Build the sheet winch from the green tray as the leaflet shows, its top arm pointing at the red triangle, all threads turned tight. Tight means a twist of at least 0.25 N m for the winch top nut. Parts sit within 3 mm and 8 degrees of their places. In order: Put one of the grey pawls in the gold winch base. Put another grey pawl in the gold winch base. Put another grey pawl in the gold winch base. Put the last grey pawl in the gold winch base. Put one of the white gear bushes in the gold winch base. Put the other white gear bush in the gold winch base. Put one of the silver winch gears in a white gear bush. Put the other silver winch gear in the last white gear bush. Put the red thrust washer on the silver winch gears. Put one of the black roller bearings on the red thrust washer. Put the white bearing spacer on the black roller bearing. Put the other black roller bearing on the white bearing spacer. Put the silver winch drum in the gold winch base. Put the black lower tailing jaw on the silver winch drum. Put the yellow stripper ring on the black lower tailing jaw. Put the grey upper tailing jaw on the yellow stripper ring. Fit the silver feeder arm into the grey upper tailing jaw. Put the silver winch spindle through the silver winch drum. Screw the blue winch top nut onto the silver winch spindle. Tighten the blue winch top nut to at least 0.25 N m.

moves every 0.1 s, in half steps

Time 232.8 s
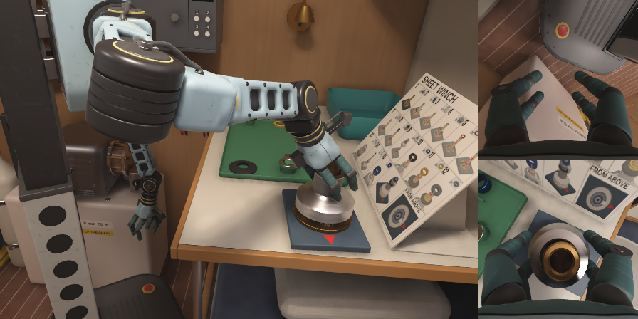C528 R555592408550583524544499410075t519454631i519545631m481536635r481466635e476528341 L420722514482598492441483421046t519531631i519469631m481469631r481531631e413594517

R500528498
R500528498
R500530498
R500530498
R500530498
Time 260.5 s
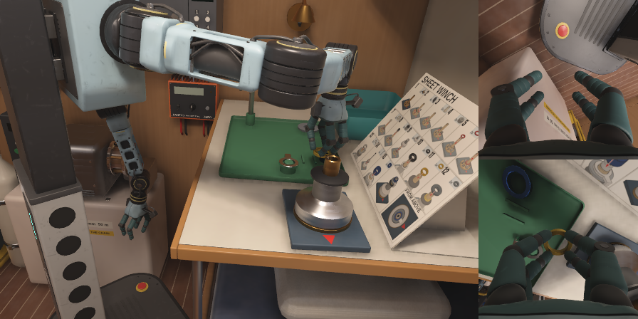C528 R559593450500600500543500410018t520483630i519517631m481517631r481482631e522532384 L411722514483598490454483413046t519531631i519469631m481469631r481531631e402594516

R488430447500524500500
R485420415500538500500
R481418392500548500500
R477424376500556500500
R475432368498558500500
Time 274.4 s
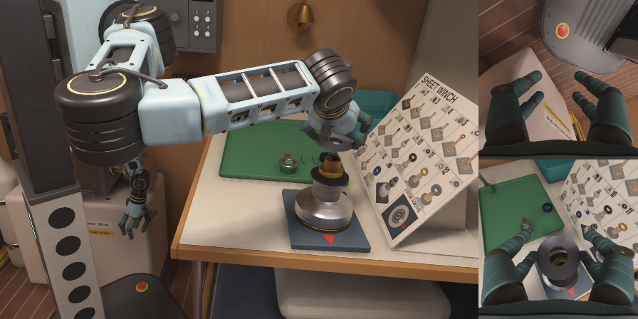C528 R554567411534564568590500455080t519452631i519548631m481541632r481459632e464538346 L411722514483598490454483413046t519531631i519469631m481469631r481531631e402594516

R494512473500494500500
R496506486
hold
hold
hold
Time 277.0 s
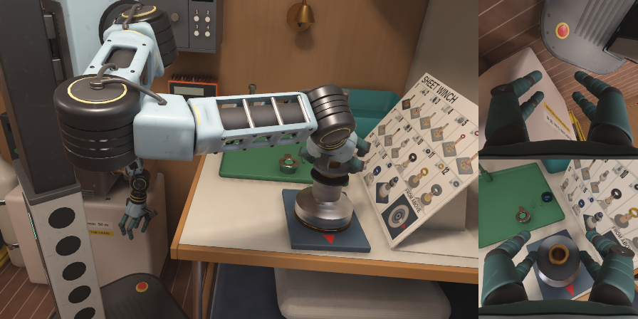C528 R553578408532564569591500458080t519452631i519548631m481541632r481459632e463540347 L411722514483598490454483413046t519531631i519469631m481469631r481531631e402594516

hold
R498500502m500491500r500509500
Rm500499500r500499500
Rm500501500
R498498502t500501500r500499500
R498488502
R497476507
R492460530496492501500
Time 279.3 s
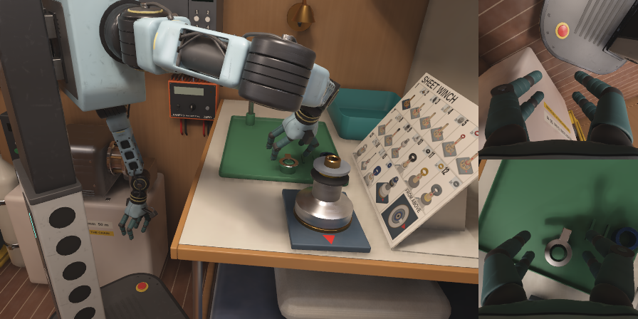C528 R539602462484588545595500533080t519452631i519548631m481548631r481452632e516530373 L411722514483598490454483413046t519531631i519469631m481469631r481531631e402594516

R496500503
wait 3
R498498500
hold
hold
R498504500t500510500i500490500m500494500r500510499
R498510500
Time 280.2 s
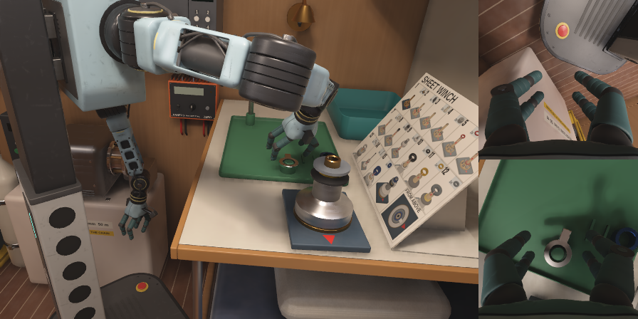C528 R539602463485588544595500532078t519453631i519547631m481547631r481453632e516530373 L411722514483598490454483413046t519531631i519469631m481469631r481531631e402594516

R498520498t500504500i500495500r500504500
R498524498t500503500i500496500m500495500r500504500
R498522498t500500499i500499500m500499500r500501500
R496516501t500509499i500487499m500487500r500514499
R496508501t500502500i500498500m500497500r500502500
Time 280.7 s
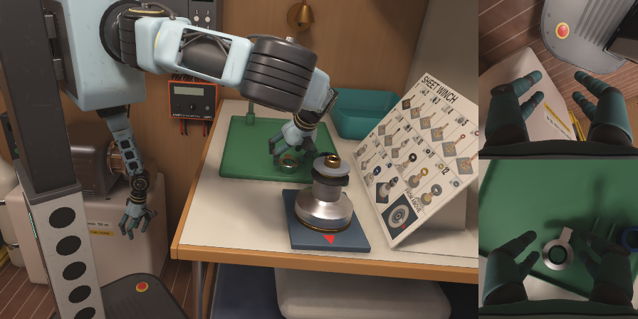C528 R540607462485588544595500532061t519462631i519538631m481540631r481462631e516530374 L411722514483598490454483413046t519531631i519469631m481469631r481531631e402594516

Rt500511499i500483498m500482498r500516498
Rt500497500i500504500m500502500r500496500
Rt500497500r500495500
Rm500506500r500493500
hold
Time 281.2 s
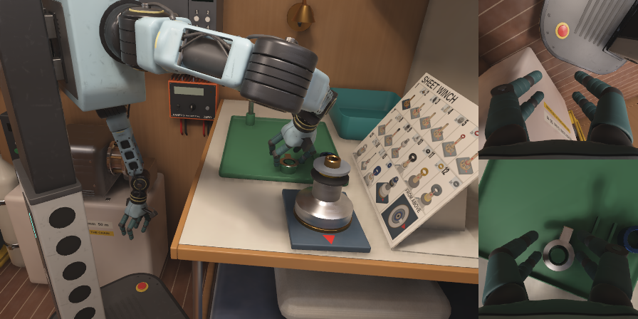C528 R539607462485588544595500532057t519463631i519536631m481537631r481463631e517530374 L411722514483598490454483413046t519531631i519469631m481469631r481531631e402594516

Rm500487500r500513500
Rm500487500r500513500
Rm500487500r500513500
Rm500487499r500513499
Rm500486499r500514499
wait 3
R498500500r500513498
hold
hold
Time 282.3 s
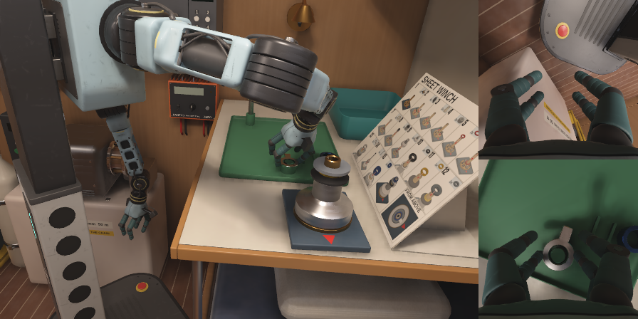C528 R539607462485588544595500532059t519462631i519538631m481532633r481468633e517530374 L411722514483598490454483413046t519531631i519469631m481469631r481531631e403594516

R498488500
R498472498500502500500
R502436486500516500500
R507404467500534500500
R515386443502558500500
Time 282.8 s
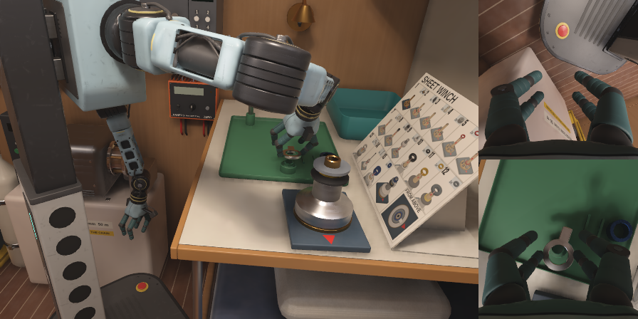C528 R541597459490588546598500522059t519462631i519538631m481532633r481468633e513529370 L411722514483598489454483413046t519531631i519469631m481469631r481531631e403594516

R520388422502574500500
R524400407502586500500e403516422
R525412403502590500500
R527424401502592500500
R527430399502594500500
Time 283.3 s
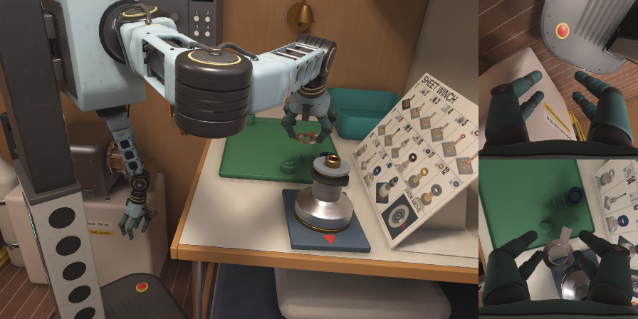C528 R546579443515588546595500470059t519462631i519538631m481532633r481468633e495531355 L411722514483598490454483413046t519531631i519469631m481469631r481531631e402594516

R528434394500594500500e424520465
R527434388500594500500e431520474
R528430380500592498500e440518481
R527428376500588498500e449512486
R523434389500572498500e462508490
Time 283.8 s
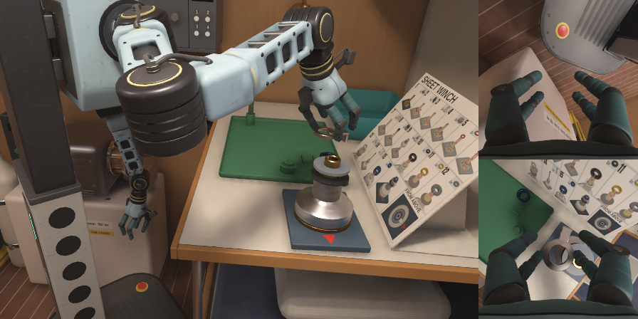C528 R553566420540587529559500419059t519462631i519538631m481532633r481468633e481535349 L411722514483598490454483413046t519531631i519469631m481469631r481531631e403594515

R519448412500554498500e475504494
R511464442500534498500e487502496
R507478467
R501488484498508500500
hold
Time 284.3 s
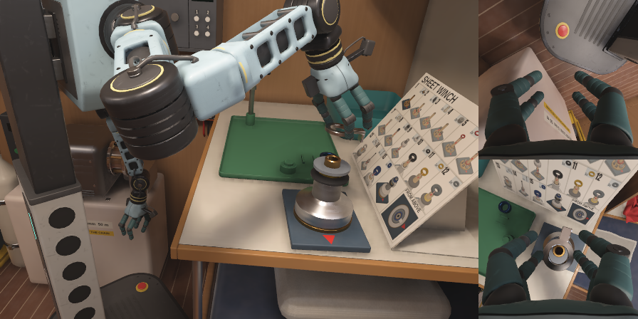C528 R556559407546587518537500407059t519462631i519538631m481532633r481468633e477536348 L411722514483598490454483413046t519531631i519469631m481469631r481531631e403594515

hold
hold
hold
R498496500 L498496500e498496502
R498484500e500488500 L498486500e498486502
R498468500e500472500 L498470500e498470502
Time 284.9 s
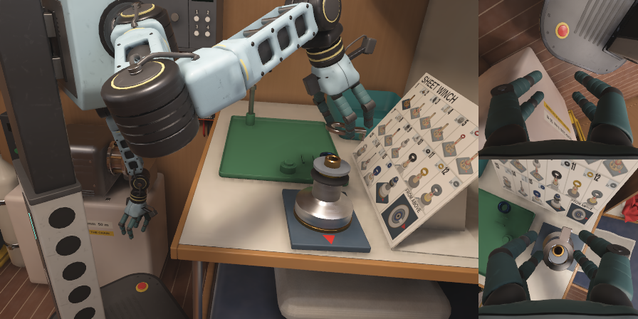C528 R556557407546587518536500407059t519462631i519538631m481532633r481468633e478535348 L411721514483598490454483413046t519531631i519469631m481469631r481531631e402593516

R496450501e500456500 L498452500e493452531
R496436501e502446500 L498436500e489438562
R496432501e502442500 L498432500e491434560
R498436502e502444500 L496436501e495438533
R498440502e500444500 L496440501e498440514
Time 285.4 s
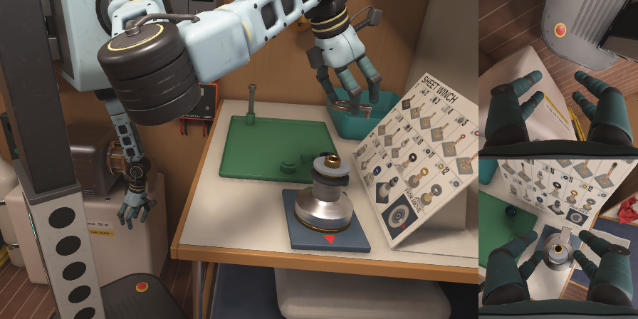C528 R556545407546587518536500407059t519462631i519538631m481532633r481468633e478525348 L411709515483598490454483413046t519531631i519469631m481469631r481531631e401582523

R498442500e500444500 L498442498e499442508
R498444500e498446500 L498444498e500446500
R496442501e498444500 L498444500e498444502
R496444501e498446500 L498446500e499446496
R496450501e496446499 L498452500e502450473
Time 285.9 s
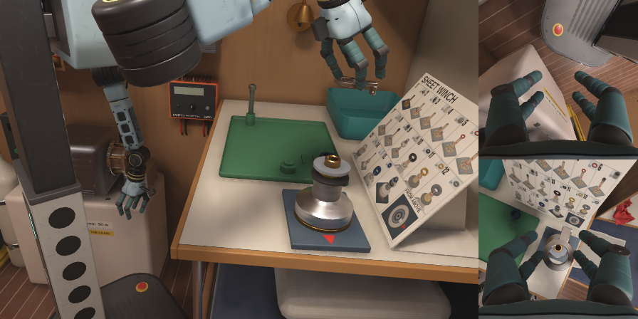C528 R556534407546587518536500407059t519462631i519538631m481532633r481468633e478514348 L411698515483598490454483413046t519531631i519469631m481469631r481531631e401571524

R496464501e494454499 L498464500e512462431
Le511478438
hold
hold
hold
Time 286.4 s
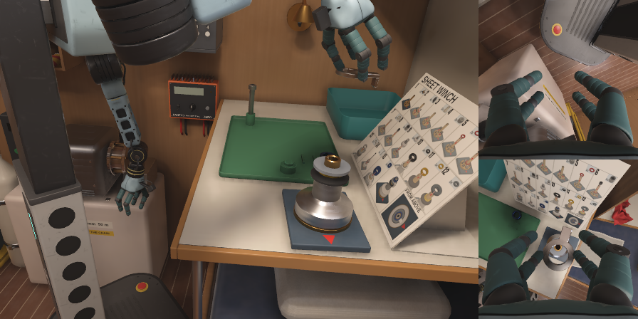C528 R556531407546587518536500407059t519462631i519538631m481532633r481468633e477508348 L411694514483598489454483413046t519531631i519469631m481469631r481531631e402566516

hold
hold
R498500500500504500500
R498506500502510500500
R498528498502530498500
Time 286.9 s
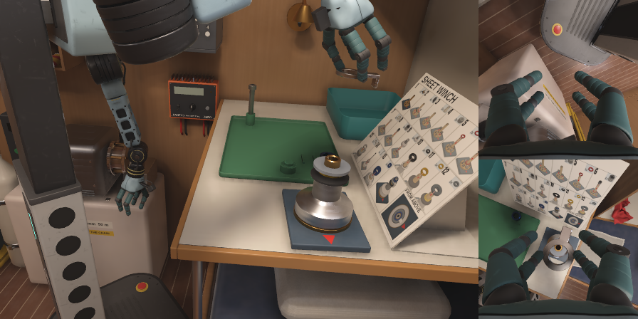C528 R556532407547587517533500406059t519462631i519538631m481532633r481468633e478508348 L411694514483598490454483413046t519531631i519469631m481469631r481531631e402566515

R498552498500550498500
R497566496500566498500
R497568496500576498500e531488507
R497566496500580498500e547490513
R495562497500582498500
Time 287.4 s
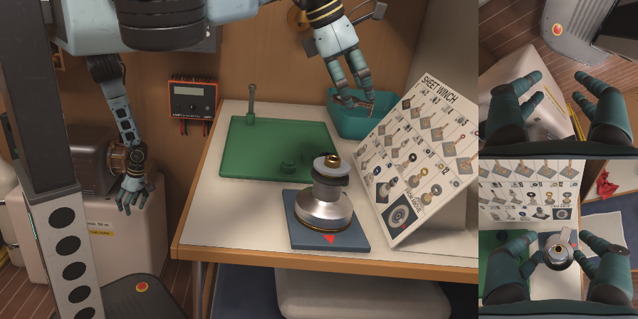C528 R556545405549587493486500401059t519462631i519538631m481532633r481468633e481505349 L411694514483598490454483413046t519531631i519469631m481469631r481531631e402566516

R495560497499584496500
R493558497499584496500
R493558497499584496500
R493560497500582498500
R493564497500582498500
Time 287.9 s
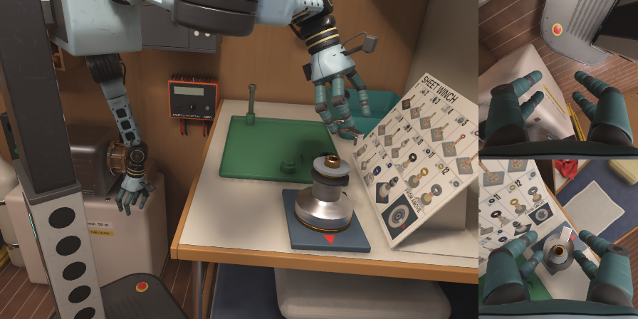C528 R556558404539586467434500425059t519462631i519538631m481532633r481468633e496502355 L411694514483598490454483413046t519531631i519469631m481469631r481531631e402566516

R491568497498580498500
R491564497498570498500
R492554499498556498500
R492540501500538498500
R494524501500522500500
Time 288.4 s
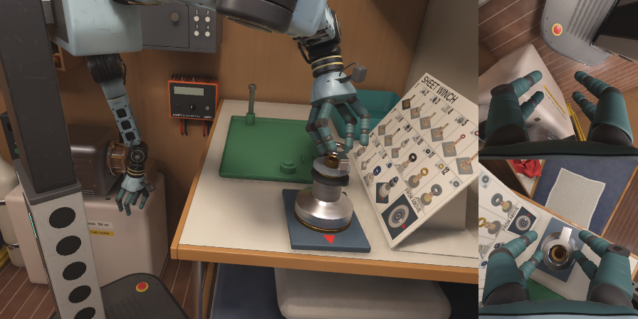C528 R554569403522585453409500458059t519462631i519538631m481532633r481468633e508502364 L411694515483598489454483413046t519531631i519469631m481469631r481531631e402566516

R496512501
hold
hold
hold
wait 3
R494502501495500497500
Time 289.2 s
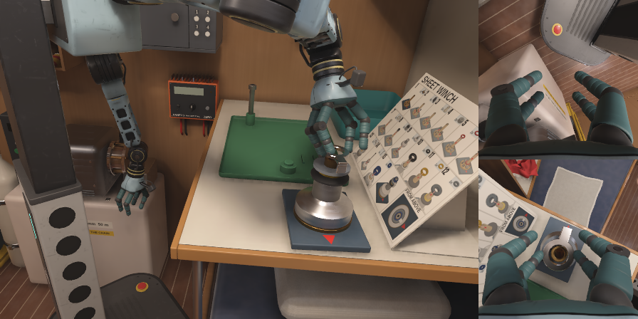C528 R554571403521585452408500460059t519462631i519538631m481532633r481468633e509502365 L411694514483598489454483413046t519531631i519469631m481469631r481531631e402566516

R492506503491500495500
R492516503491500495500
R494524503
R496524503
R498520500
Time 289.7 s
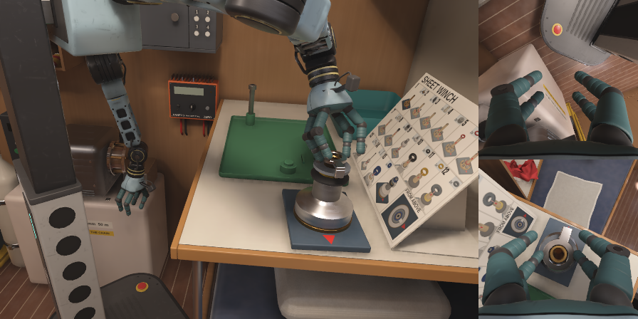C528 R554574404522583449408500460059t519462631i519538631m481532633r481468633e511502367 L411694515483598489454483413046t519531631i519469631m481469631r481531631e402566516

hold
hold
R496500501
hold
hold
R496500501m500493499r500507499
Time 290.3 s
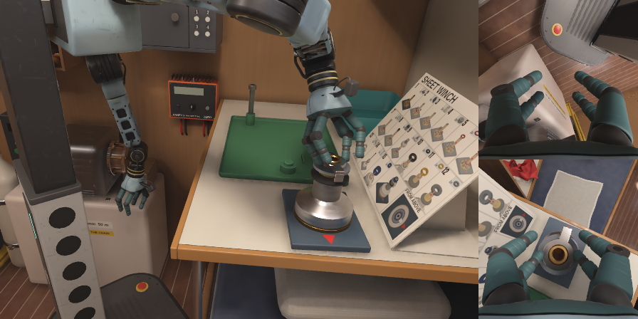C528 R554576404522583449408500460059t519462631i519538631m481532633r481468633e511502367 L411694514483598489454483413046t519531631i519469631m481469631r481531631e402566516

Rm500501500r500501500
Rt500498500i500502500m500502500r500498500
R498496500t500499500i500501500m500503500r500497500
R498486500
R495472509t500501500
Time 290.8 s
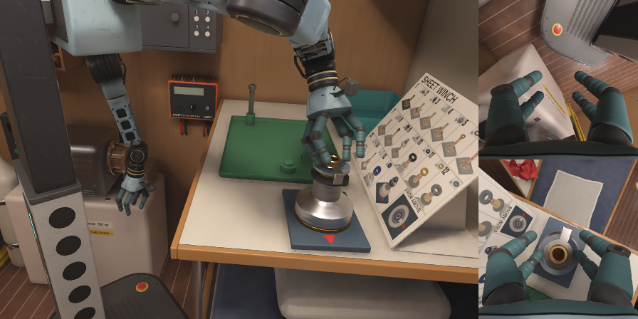C528 R554575404522583449408500460061t519461631i519539631m481535633r481466633e511502367 L411694514483598490454483413046t519531631i519469631m481469631r481531631e402566516

R488456538500490500500m500505499r500495499
R477446574502480502500i500499500m500504499r500496499
R469450612504468501500
R464462633505460503500m500501499r500499499e550486563
R462474646507450505500m500500499
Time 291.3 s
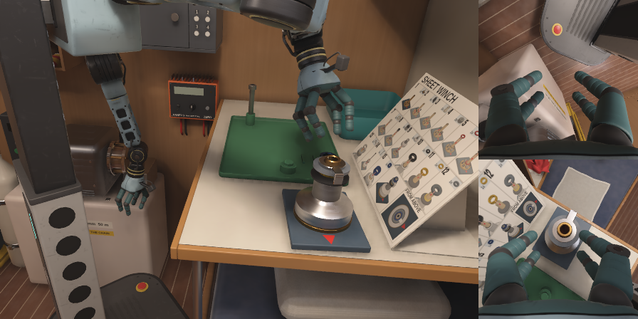C528 R550567419529584454415501447060t519462631i519538631m481539632r481462632e516501373 L411694515483598490454483413046t519531631i519469631m481469631r481531631e402566515

R461484650507444507500
R461490652507438507500
R459494654507434509500 L498500498
R459494654507432509500e539488597 Le501500504
R458496656508428511500e532486598
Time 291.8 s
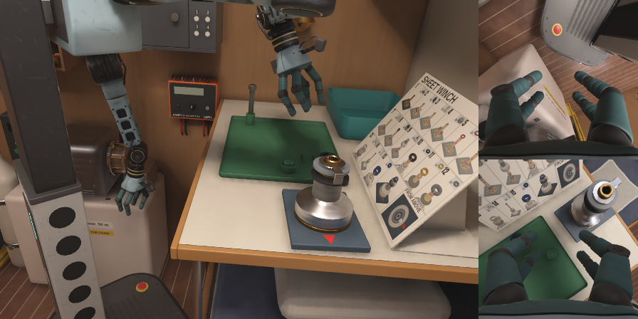C528 R543565450540587472444499417060t519462631i519538631m481538631r481462631e526499391 L411694514483598489454483413046t519531631i519469631m481469631r481531631e402566515

R458494658506426511500
R458496660506424513500
R458496660504424514500
R458496660504422514500
R458496660502424514500
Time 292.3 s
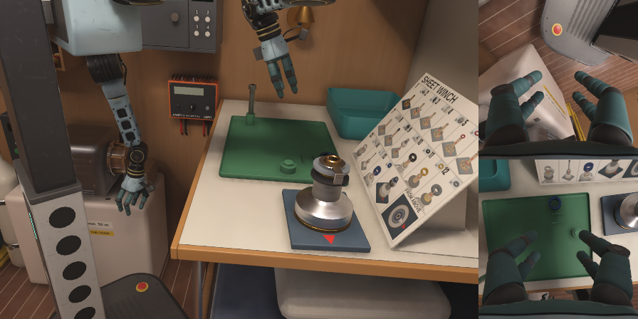C528 R536564479541591493487499401060t519462631i519538631m481538631r481462631e530498412 L411694514483598489454483413046t519531631i519469631m481469631r481531631e402566516

R458496660502426512500
R456496661502428512500
R454498661500430512500e477502615
R454502661500434510500
R454510659499440508500
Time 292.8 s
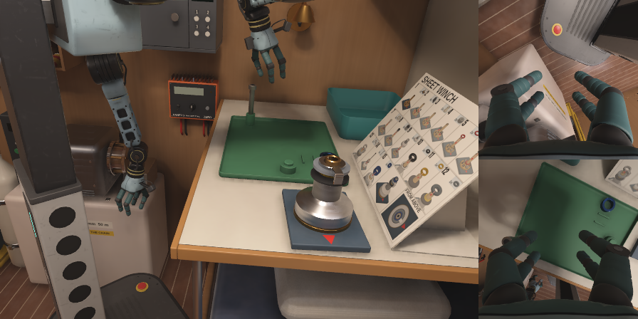C528 R527564515530595512541498409060t519462631i519538631m481538631r481462631e527498435 L411694514483598489454483413046t519531631i519469631m481469631r481531631e402566516

R457524652499446508500
R459538640499452506500
R468544606501464504500
R478544568502476502500
R489536534502486502500
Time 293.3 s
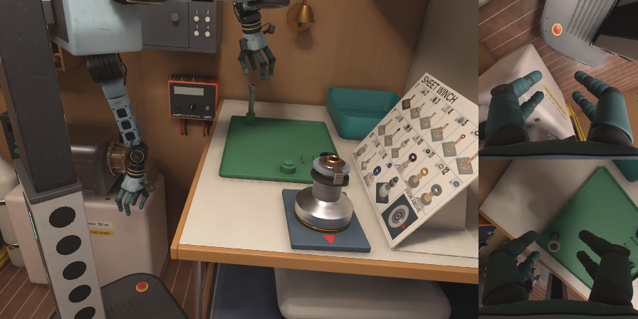C528 R519571541521596517566499425060t519462631i519538631m481538631r481462631e516504456 L411695515483598489454483413046t519531631i519469631m481469631r481531631e402566516

R498524512
R500514502502496500500 L500498498
hold
hold
hold
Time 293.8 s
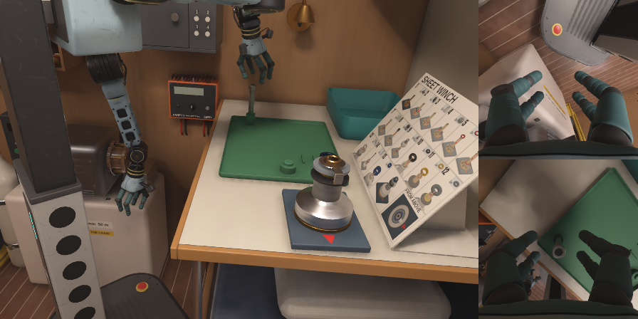C528 R519574543520596519569500427060t519462631i519538631m481538631r481462631e514506457 L411695515483598489454483413046t519531631i519469631m481469631r481531631e402566515

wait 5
R499498496
R499498494
hold
hold
hold
hold
R499506496t500512500i500488500m500488500r500512500
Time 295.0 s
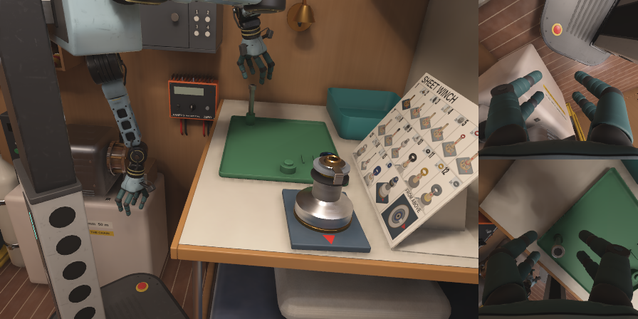C528 R519574542520596519569500427060t519462631i519538631m481538631r481462631e515506457 L411695515483598489454483413046t519531631i519469631m481469631r481531631e403566515

R497514496500500502500
R497526496t500508500i500493500m500492500r500508500
R497530496t500510498i500484497m500484497r500516497
R499528496t500502500i500497500m500497500r500503500
R499522496t500513496i500480494m500481494r500520494
